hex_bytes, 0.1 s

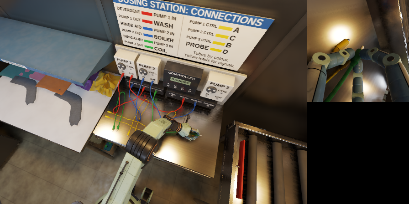R 273 974 280, 83 53 -14, 14 -46 -88, 11, tips 0 -15 146, 10 6 145, -12 7 146. Base. Camera 1909, -2 88 48, 100 2 0

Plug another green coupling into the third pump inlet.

7F97FE800800800800FFF800800800800800800800800800800800800
